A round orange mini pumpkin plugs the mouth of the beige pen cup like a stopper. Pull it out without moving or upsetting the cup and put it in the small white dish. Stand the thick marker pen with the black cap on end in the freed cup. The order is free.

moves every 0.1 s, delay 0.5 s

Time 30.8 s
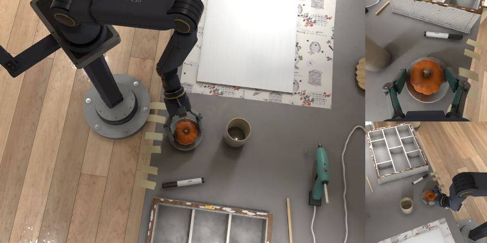C574 R502804324525566430406500466094e501692365

hold
R500495500
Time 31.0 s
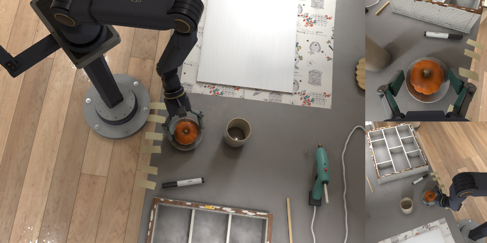C574 R502804324525566430406500466096e501692365

R500486501
R499475503
R498465504
R498465503
R499472502
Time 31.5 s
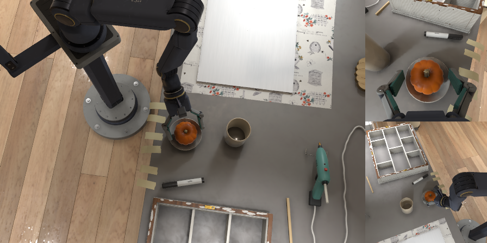C574 R502803324525566430406500466096e501691365

R500483502
R500493501
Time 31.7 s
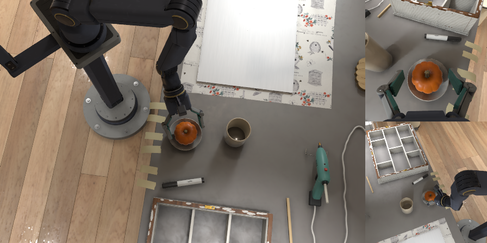C574 R502797324526566430406500466096e499686366

hold
hold
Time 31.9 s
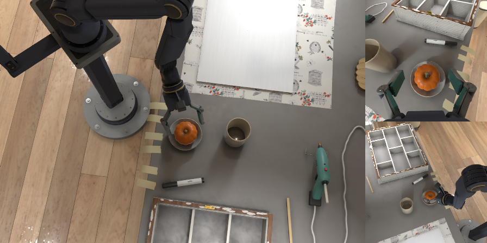C574 R502789325526566430406500466096e494677368

R504501491501502500460
R507503482501506500460
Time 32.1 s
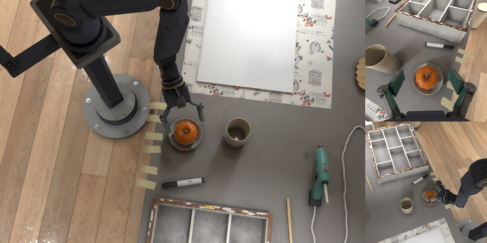C574 R501785326525566430406500466096e492673369

R508503477503515499460
R508503475505523498500
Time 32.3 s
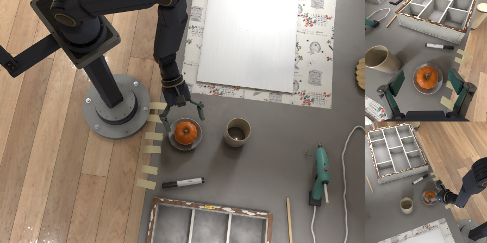C574 R501785326525566430406500466096e491672370

R508502477505526497500
R508502480505527497460
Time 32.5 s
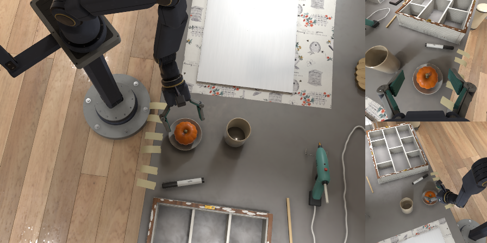C574 R502785324525567430405501467096e491672369

R509502482506528497460
R508503483506528497500
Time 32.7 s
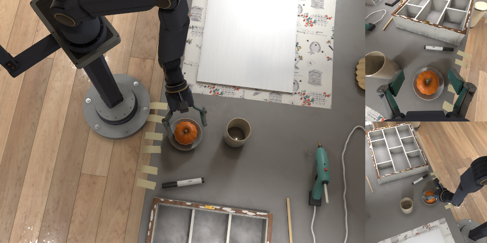C574 R504786319517568429403502478096e491673368

R506504482506528497500
R505505482507528497500
